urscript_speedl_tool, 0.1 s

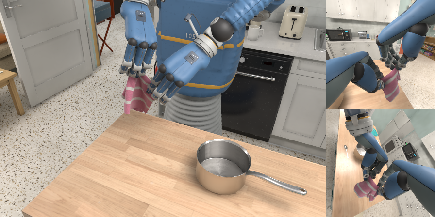R -99 442 894, -30 95 2, 33 13 -93, 0, tips 28 70 197, 37 94 199, 7 85 200, -22 84 194. L -28 511 869, -53 82 21, 45 7 89, 0, tips 26 -62 198, 36 -84 201, 7 -80 199, -22 -81 193. Camera 737, 0 57 82, 100 -1 0

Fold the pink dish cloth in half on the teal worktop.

speedl(in_tool([0.033, 0.005, 0.104, -0.13, 0.34, 0.00]), a=5) # right
rq_move(255) # right
set_thumb([0.000, 0.000, 0.000]) # right
set_index([0.000, 0.000, 0.000]) # right
set_middle([0.000, 0.000, 0.000]) # right
set_ring([0.000, 0.000, 0.000]) # right
speedl(in_tool([-0.028, 0.053, 0.015, -0.07, -0.58, -0.09]), a=5) # left
rq_move(255) # left
set_thumb([0.000, 0.000, 0.000]) # left
set_index([0.000, 0.000, 0.000]) # left
set_middle([0.000, 0.000, 0.000]) # left
set_ring([0.000, 0.000, 0.000]) # left
